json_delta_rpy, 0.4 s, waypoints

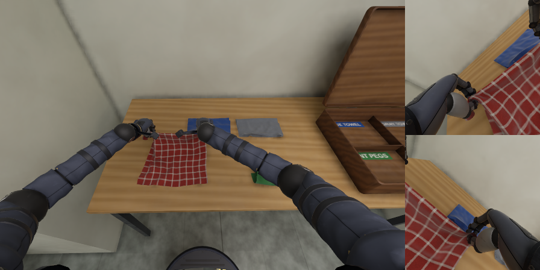R 657 8 122, 21 1 -98, 98 8 21, 0, tips 16 42 123, 24 54 125, 6 54 124, -10 43 56, -22 42 51. L 652 252 121, 20 0 -98, -97 13 -20, 0, tips 16 -42 122, 23 -55 124, 6 -53 123, -10 -43 56, -22 -41 51. Base. Head 0 50. Camera 129 0 741, 64 0 -77, 0 -100 0

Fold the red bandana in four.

{"right": {"position": {"x": -1.2, "y": 0.1, "z": -8.2}, "rotation": {"roll": 0.0, "pitch": -0.1, "yaw": 0.0}, "thumb": {"thumb_x": 0.8, "thumb_y": 7.6, "thumb_z": -2.9}, "index": {"index_x": -1.2, "index_y": -4.6, "index_z": -1.8}, "middle": {"middle_x": -0.2, "middle_y": -3.1, "middle_z": -0.9}, "ring": {"ring_x": -0.1, "ring_y": 0.3, "ring_z": -0.1}, "little": {"little_x": 0.6, "little_y": -0.6, "little_z": 0.5}}, "left": {"position": {"x": -1.2, "y": 0.0, "z": -8.3}, "rotation": {"roll": 0.0, "pitch": -0.2, "yaw": 0.0}, "thumb": {"thumb_x": 0.6, "thumb_y": -5.6, "thumb_z": -2.0}, "index": {"index_x": -0.9, "index_y": 4.9, "index_z": -1.9}, "middle": {"middle_x": -0.1, "middle_y": 1.5, "middle_z": -0.7}, "ring": {"ring_x": -0.1, "ring_y": 0.5, "ring_z": 0.4}, "little": {"little_x": 0.3, "little_y": 0.0, "little_z": -0.1}}, "base": {"forward": -0.5, "left": 0.0, "turn_left": 0.0}, "head": {"pan": 0.0, "tilt": 0.2}}
